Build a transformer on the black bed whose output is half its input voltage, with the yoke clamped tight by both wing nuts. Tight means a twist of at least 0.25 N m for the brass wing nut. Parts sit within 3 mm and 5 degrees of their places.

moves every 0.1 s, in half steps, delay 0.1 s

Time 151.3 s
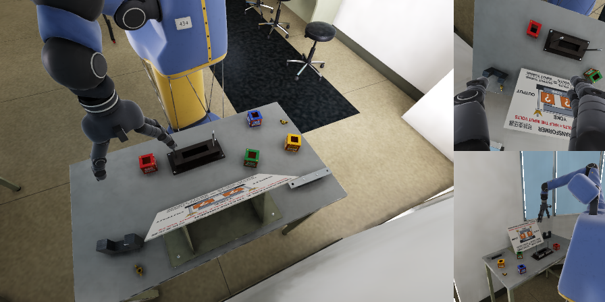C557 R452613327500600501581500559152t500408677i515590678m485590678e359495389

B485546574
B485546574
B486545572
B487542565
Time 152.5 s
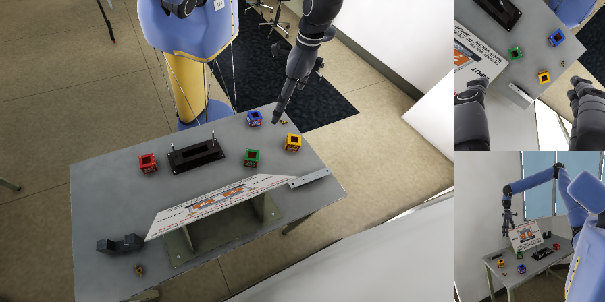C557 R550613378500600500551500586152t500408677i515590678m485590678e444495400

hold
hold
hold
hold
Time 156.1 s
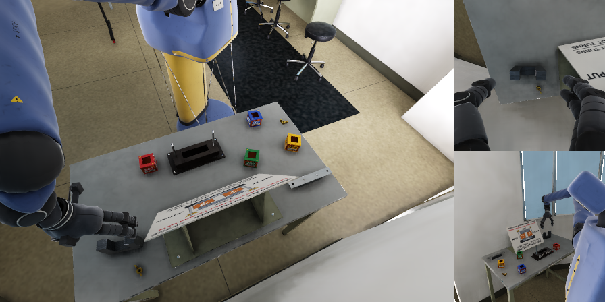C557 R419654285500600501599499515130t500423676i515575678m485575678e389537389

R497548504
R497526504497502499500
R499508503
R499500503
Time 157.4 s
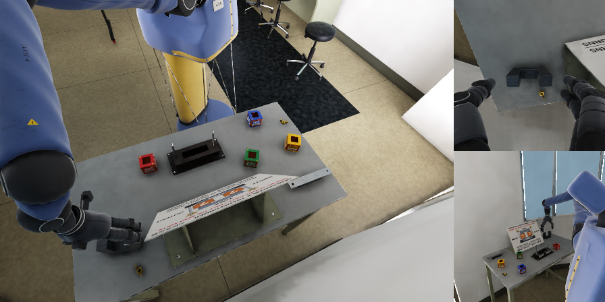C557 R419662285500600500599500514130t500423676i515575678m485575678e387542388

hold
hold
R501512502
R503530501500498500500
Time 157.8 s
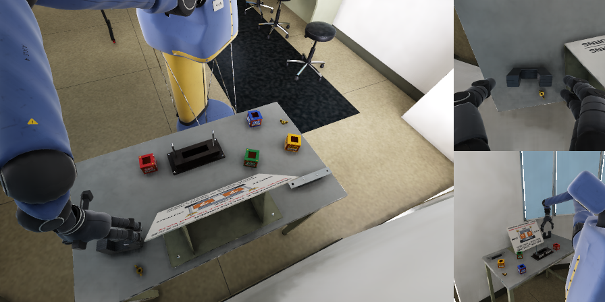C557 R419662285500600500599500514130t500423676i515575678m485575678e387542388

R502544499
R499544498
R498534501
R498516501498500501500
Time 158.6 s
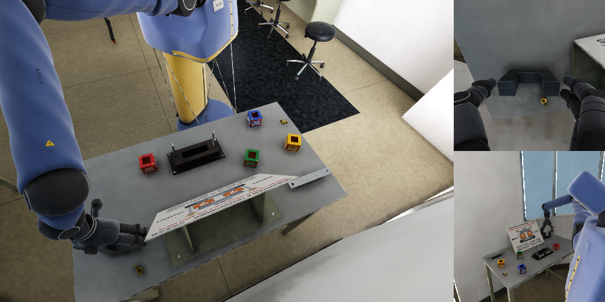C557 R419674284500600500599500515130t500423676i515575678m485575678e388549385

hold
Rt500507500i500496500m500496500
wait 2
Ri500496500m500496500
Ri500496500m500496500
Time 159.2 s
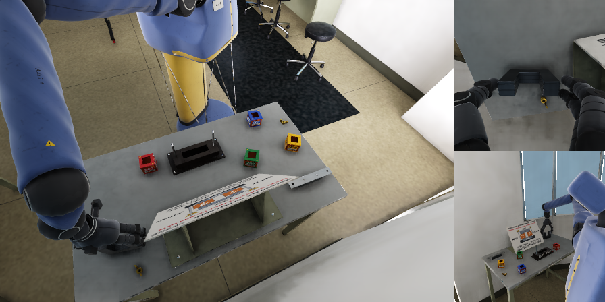C557 R419674284500600500599500515118t500430676i515571678m485571678e388549385

Rt500501500i500496500m500496500
Rt500502500i500496500m500496500
Rt500503500i500496500m500496500
Rt500503500i500496500m500496500
Rt500503500i500496500m500496500
Rt500503500i500496500m500496500
Rt500498500i500496500m500496500
Rt500498500i500495500m500501500
Rt500512501i500492501m500491501
Rt500527500i500482500m500481500
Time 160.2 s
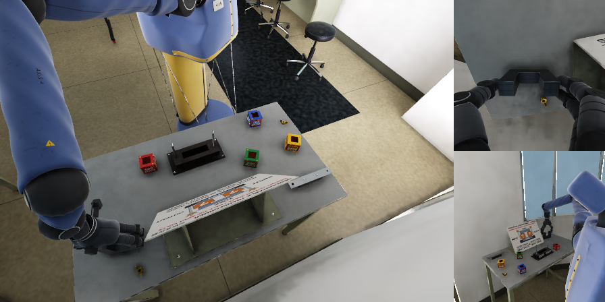C557 R420674284500600500599500515109t500432676i515562678m485564678e388549385

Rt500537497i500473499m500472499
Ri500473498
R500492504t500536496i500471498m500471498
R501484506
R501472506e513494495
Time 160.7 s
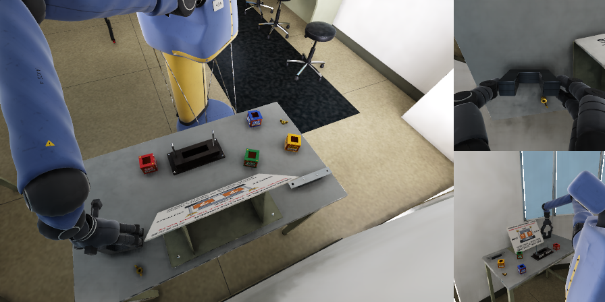C557 R419674284500600500599500515103t500436677i515561678m485562678e388549385

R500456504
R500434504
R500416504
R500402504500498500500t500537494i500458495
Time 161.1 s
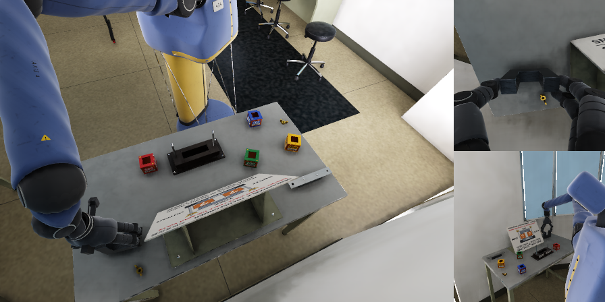C557 R419668284500600500599500515093t500440677i515565678m485545678e388544387

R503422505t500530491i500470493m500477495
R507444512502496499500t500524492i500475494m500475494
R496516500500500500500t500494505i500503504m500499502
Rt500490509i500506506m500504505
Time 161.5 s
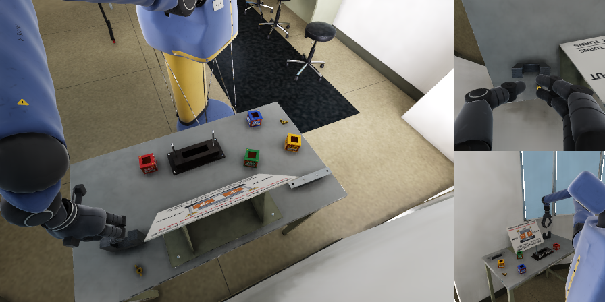C557 R420651285500600500599500516009t500487668i515517672m485519673e389535390

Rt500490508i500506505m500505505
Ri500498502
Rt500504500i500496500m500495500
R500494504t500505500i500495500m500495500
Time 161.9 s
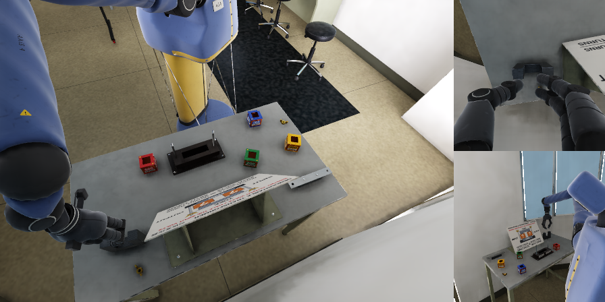C557 R419656284500600500599500516023t500477676i515522678m485522678e389538389

Rt500490500i500509500m500509500
Rt500480500i500519500m500519500
Rt500473500i500527500m500527500
Rt500472500i500529500m500528500
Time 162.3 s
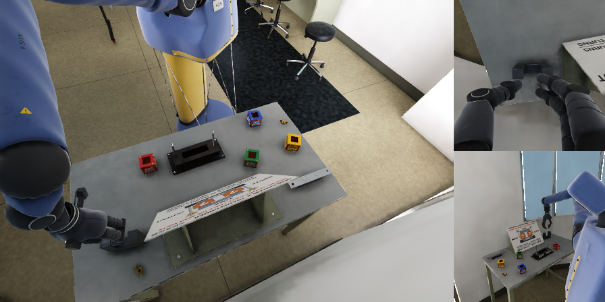C557 R419656284500600499599500516034t500471677i515527678m485527678e389538389

Rt500473500i500528500m500528500
Rt500473500i500528500m500528500
Rt500478499i500523499m500523499
Ri500514499m500514499
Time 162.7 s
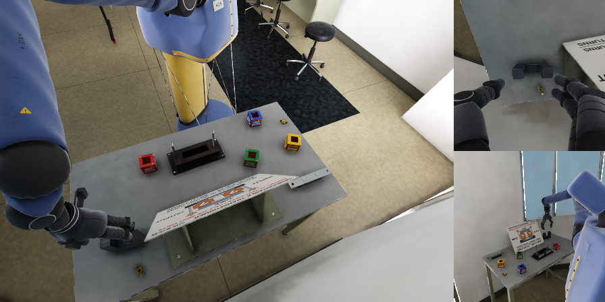C557 R419655284500600499599500516102t500437677i515561679m485561679e389538389

hold
Rt500498500
hold
hold
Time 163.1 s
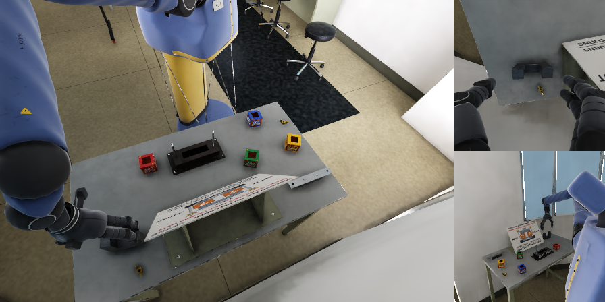C557 R419656284500600499599500516129t500424676i515575678m485575678e389538389

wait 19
R497496504
hold
R499496503
hold
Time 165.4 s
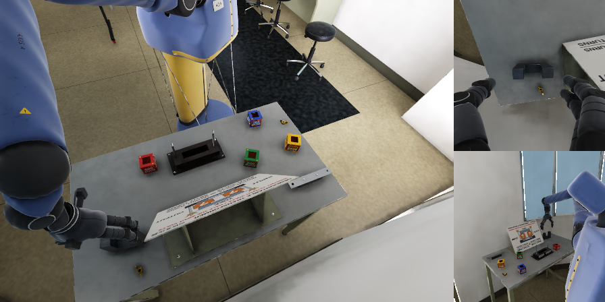C557 R419656284500600499599500516129t500423676i515575678m485575678e389538389

R500500504
R502514508500498500500
R505530513500496500500
R506542515500496500500
R504546516502496499500
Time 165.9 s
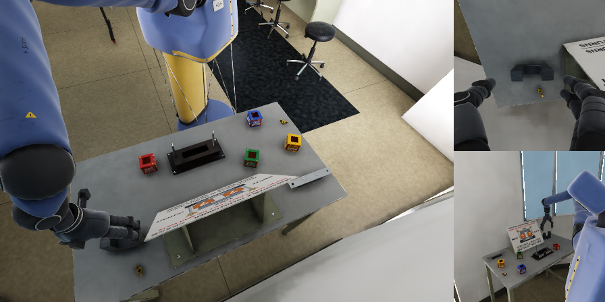C557 R420659285500600500599500517129t500423676i515575678m485575678e388540388

R502550512
R502550508
R501536506
R498520505
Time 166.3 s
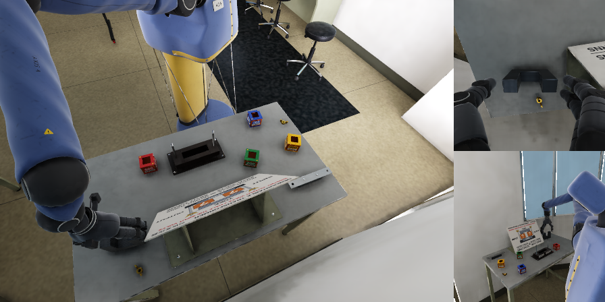C557 R421671287500600501598500519129t500423676i515575678m485575678e387545387

hold
R499498503
hold
hold
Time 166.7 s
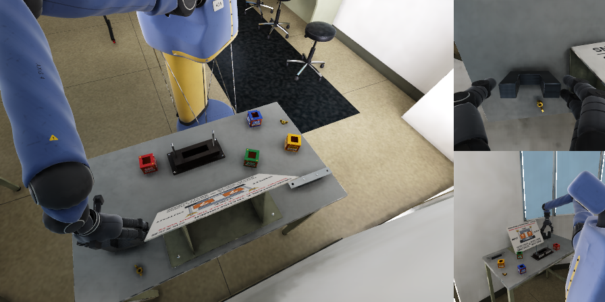C557 R421674287500600501598500519129t500423676i515575678m485575678e387547386

hold
R501494502497498499500
R503492501
R503492501
hold
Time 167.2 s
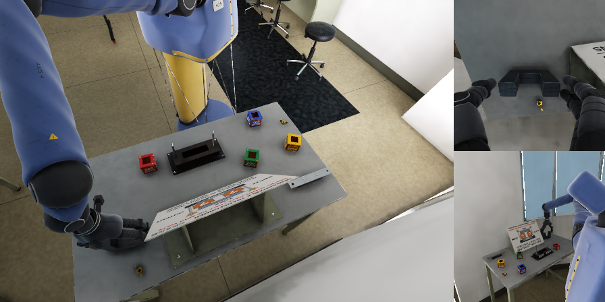C557 R421674287500600499598500520129t500423676i515575678m485575678e386547386

hold
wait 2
Rt500507500i500495500m500495500
hold
Ri500495500m500495500
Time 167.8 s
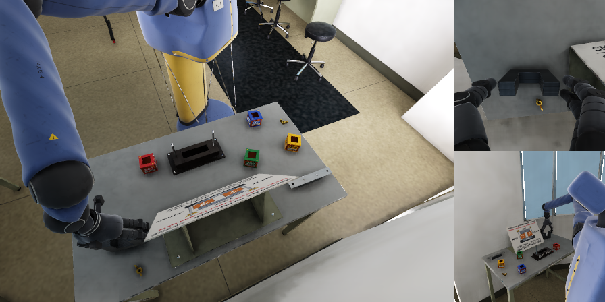C557 R421674286500600500598500520127t500424676i515574678m485574678e386547386

Ri500494500m500495500
Ri500494500m500495500
Rt500501500i500494500m500495500
Rt500503500i500494500m500495500
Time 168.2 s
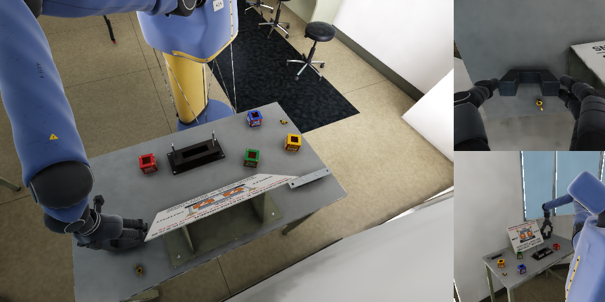C557 R421674286500600500598500520115t500430676i515567678m485568678e386547386

Rt500503500i500494500m500494500
Rt500504500i500494500m500494500
Rt500504500i500499500m500500501
Rt500505501i500495501m500495501
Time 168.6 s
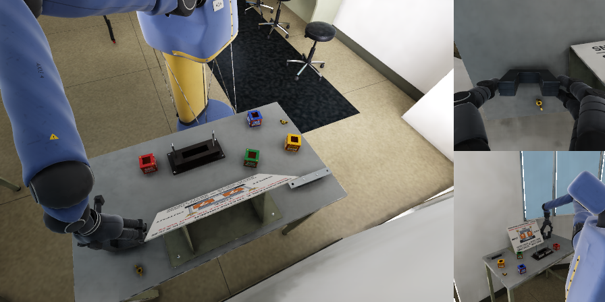C557 R421674286500600500598500520107t500433676i515562678m485563678e386547386

Rt500519501i500484501m500484501
Rt500531499i500474499m500473499
Rt500535497i500471498m500471498
Rt500536496i500470497m500470497
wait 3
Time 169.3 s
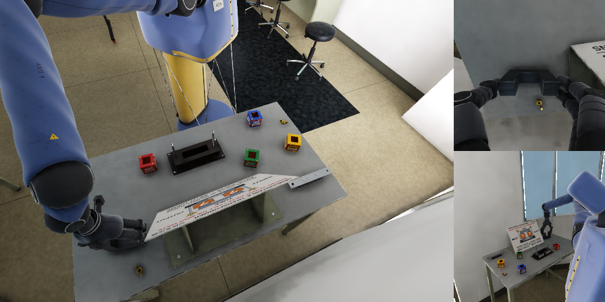C557 R421674286500600499598500519103t500436677i515561678m485562678e387547386

hold
R499488503
R499478503
R497464504
R497446504
R500424504
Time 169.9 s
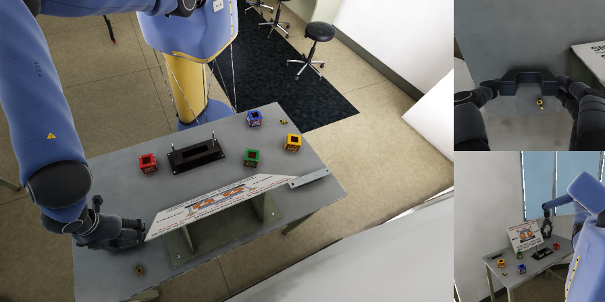C557 R421671286500600500598500519103t500435677i515560678m485562678e386546387

R505402504
R507396508500498500500
R508406514
R510426526500498500500
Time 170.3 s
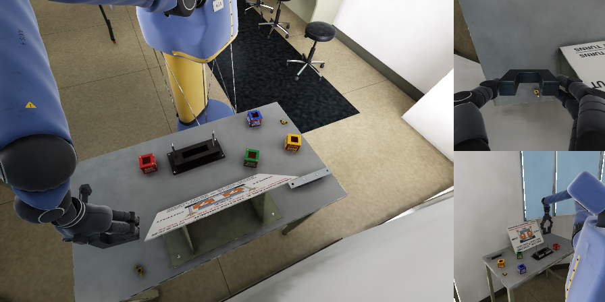C557 R422654287500600499598500520103t500435677i515560678m485561678e387537390

R517442539500498500500
R527454560502496499500e490476519
R539462577502496499500e481478524
R545466585500496500500e479482523
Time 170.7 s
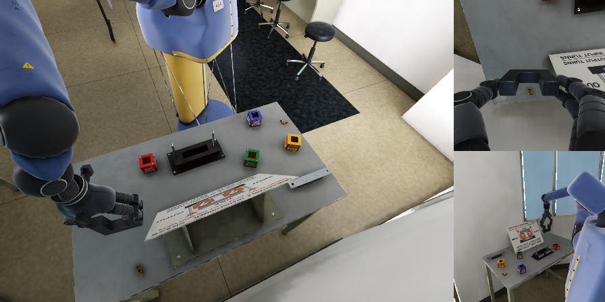C557 R427645297500600499597500522103t500435677i515560678m485561678e384529396

R547470584500496500500e482484521
R548474585502496499500e484486520
R549476587502496499500e485490518
R550472584502496499500e486490517
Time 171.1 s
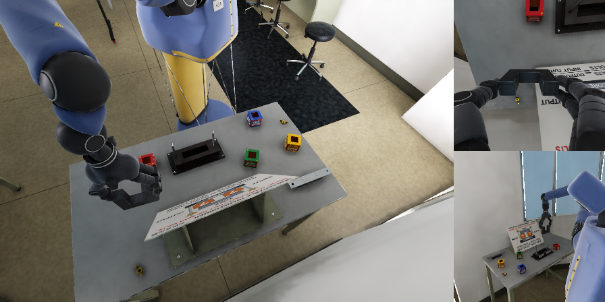C557 R437641315500600499597500525103t500435677i515560678m485561678e378524404

R549470583502496499500e490492515
R545472585502496499500e490492515
R545476587502496499500e487494514
R546476586502496499500e490496510
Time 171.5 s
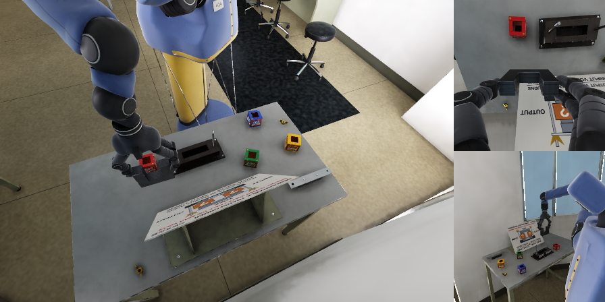C557 R449638335500600499596501528103t500435677i515560678m485561678e373520411

R547474584502496499500e493496508
R546472582502496499500e495496507
R545470585e497496506
R544472586503496498500e497496506
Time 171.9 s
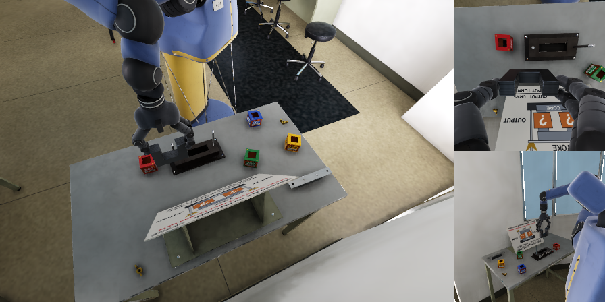C557 R458635351500600499595501530103t500435677i515560678m485561678e372519413

R540474583e507474517
R536480576502496499500e521456520
R535486565e518470511
R529502548501496497500e509500492
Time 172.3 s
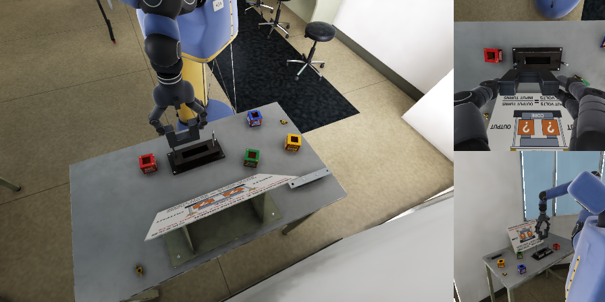C557 R468632369499600499594501533103t500435677i515560678m485561678e374512417

R520522532e505520481
R514544520e507530471
R510554513e508538466
R503548510e506536469
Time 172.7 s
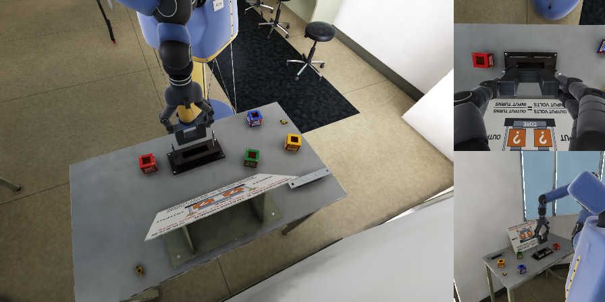C557 R471641373500600499594500534103t500435677i515560678m485561678e375515413

R499536507500498500500e503526477
R498518505e502516487
R498504505e502510495
Re501504497
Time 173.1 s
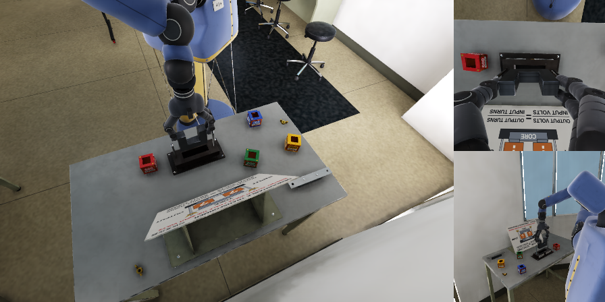C557 R471651374500600500594500535103t500435677i515560678m485561678e376521407

R500488504
hold
hold
hold
R502500503500502500500
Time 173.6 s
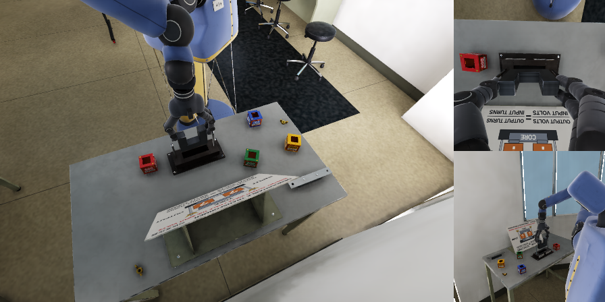C557 R471651374500600500594500535103t500435677i515560678m485561678e376521407

R502512503499504498500
R502516503
R500514504497502499500
R498516505
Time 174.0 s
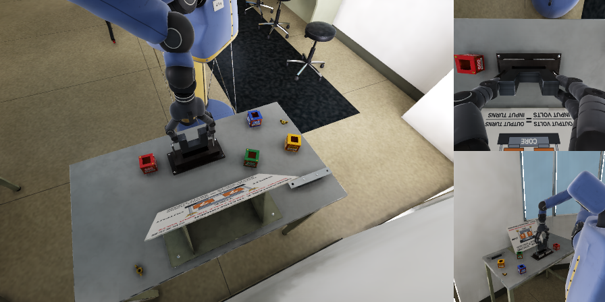C557 R472656374501600500594499533103t500435677i515560678m485561678e376524405

R500516504
R500508504
R499502503
hold
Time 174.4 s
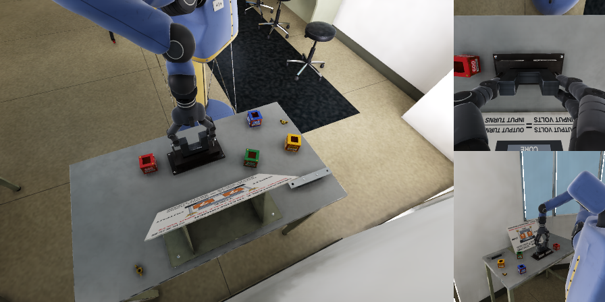C557 R472662374501600499594499533103t500435677i515560678m485561678e376528403

R501490502
hold
hold
hold
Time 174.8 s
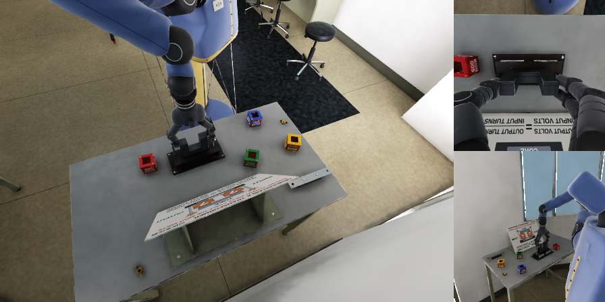C557 R471663374502600499594499533103t500435677i515560678m485561678e376528403

R501488502499502503500
R504488503
R505492502499502503500
R503496501
R502500499499502503500
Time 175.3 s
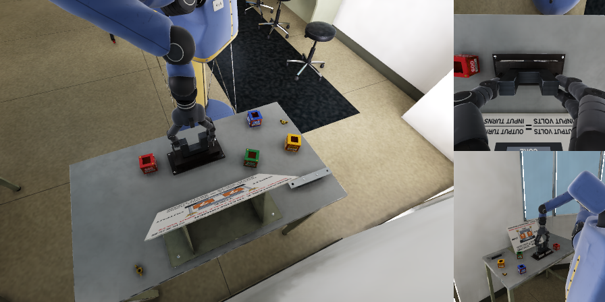C557 R472663374501600499594499534103t500435677i515560678m485561678e377528402

R502502499
R502502499
R502506499e512508489
R502504499e512510489
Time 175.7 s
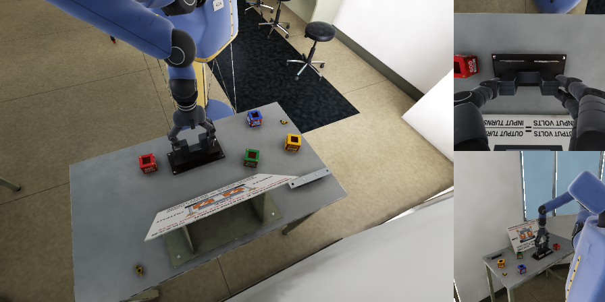C557 R472665374501600499594500534103t500435677i515560678m485561678e377530401

R502504499e507510492
R502506499e508512491
R502506499e508512491
R501506497e507512492
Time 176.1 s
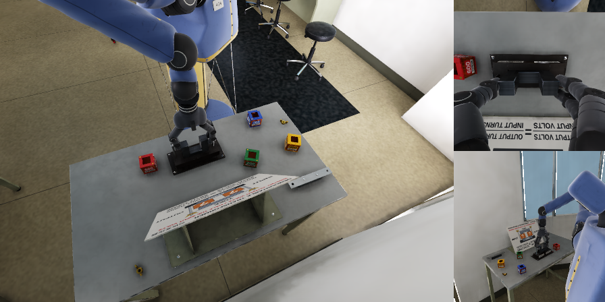C557 R472667375500600498594501534103t500435677i515560678m485561678e378531399

R501506497e505512493
R501506497e505512493
R501508497e505514493
R502508495e502512495
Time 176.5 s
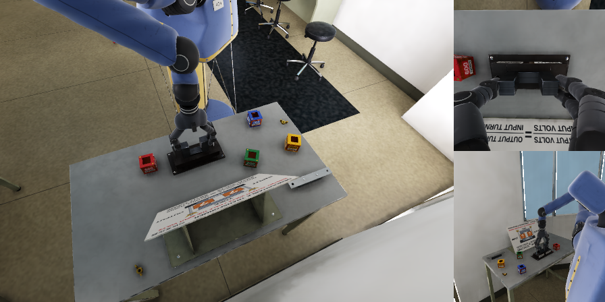C557 R472670375499600497594502534103t500435677i515560678m485561678e379532398

R500506496e501510497
R499488503500500500500
hold
hold
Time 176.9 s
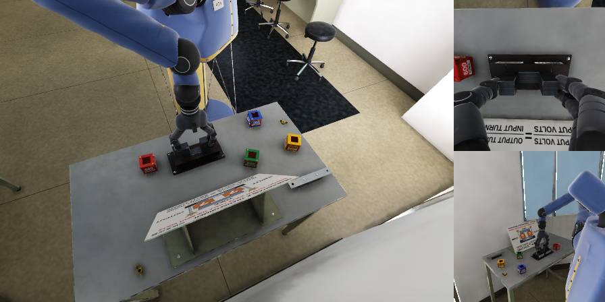C557 R472671375499600496594503533103t500435677i515560678m485561678e380533397

hold
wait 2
R499486503500500500500
hold
hold
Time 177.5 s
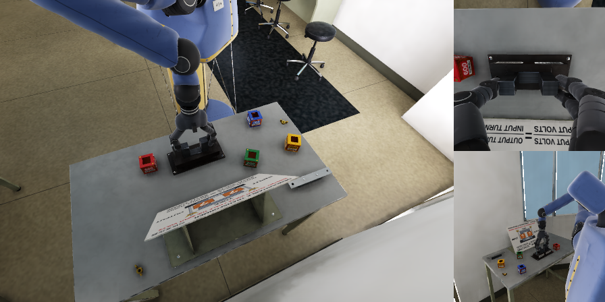C557 R472671375499600496594503533103t500435677i515560678m485561678e379533397

hold
R499486503500500500500
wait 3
R499496503t500531498i500474498m500474498
Rt500515500i500488500m500488500
Rt500499500i500501500m500501500
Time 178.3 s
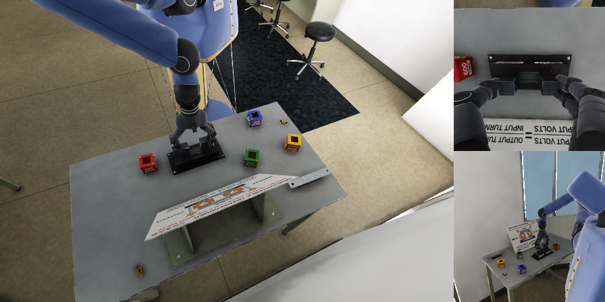C557 R472671375499600496594502533103t500435677i515560678m485561678e379533398

Rt500499500i500502500m500502500
Rt500498500i500504500m500503500
Rt500498500i500505500m500504500
Rt500494500i500509500m500508500
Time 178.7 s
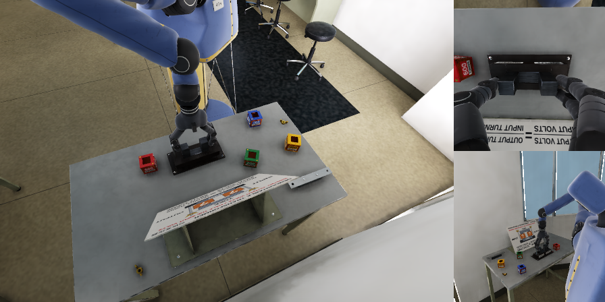C557 R472671375499600495594502533108t500432677i515561678m485563678e379533398

Rt500495499i500509499m500506500
Rt500496499i500509499m500503500
hold
Rt500497499
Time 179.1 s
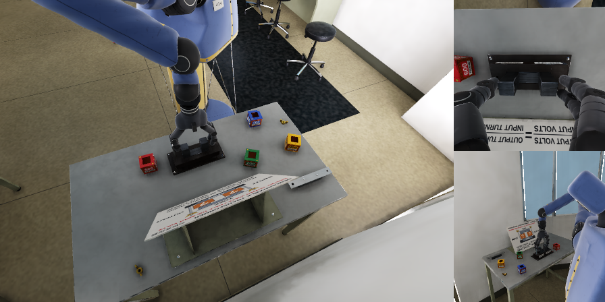C557 R472671375499600495594503533117t500430677i515569678m485569678e379533397

R500486500503500501500t500497499
R499468498
R499454498i500501500
R497446499i500499500
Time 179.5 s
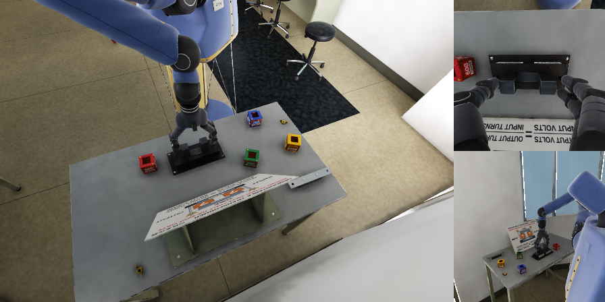C557 R472668375499600496594503533118t500430677i515572678m485569678e379531398

R497442499t500496499
R499444498i500498500
R503448501
R504454507i500499501
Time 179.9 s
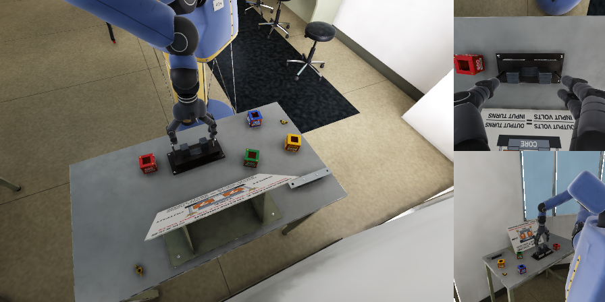C557 R472657375499600496594503533118t500430676i515571678m485569678e378525403

R519470521t500501501
R541488536t500502501i500498500
R561506548502502499500
R573514556e551526448
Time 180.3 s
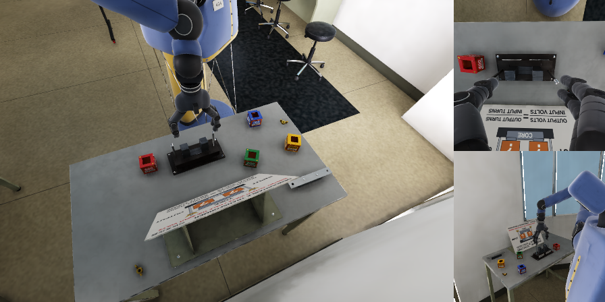C557 R477651378499600496594502533119t500428677i515570679m485569678e380523403

R569516553502502499500t500501500
R559514547502502499500e543542450
R552514544503502498500e537544456
R550514540
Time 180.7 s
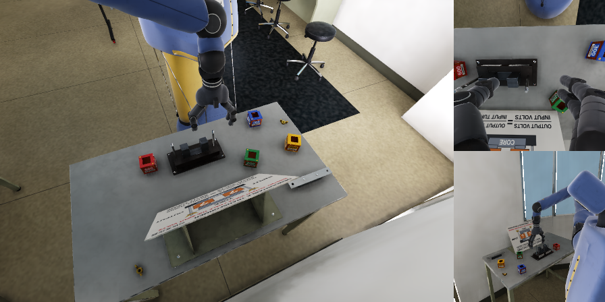C557 R491655389498600497595502531117t500429677i515568678m485569678e392529392

R549512541502502499500
R550510543e548512471
R551510542501502497500e550510474
R551512542503504496500
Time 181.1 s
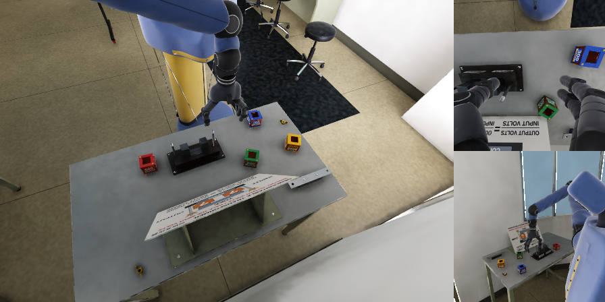C557 R503658398498600498595502530117t500430677i515569678m485569678e405530385

R554512543
R559514547502502499500
R564516553502502499500
R570518559503502496500
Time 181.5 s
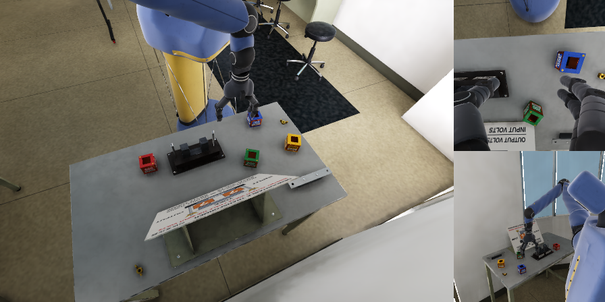C557 R517662408498600499596502528117t500430677i515569678m485569678e431522382

R574518562503504496500
R569522557
R556528547503502496500
R536528530
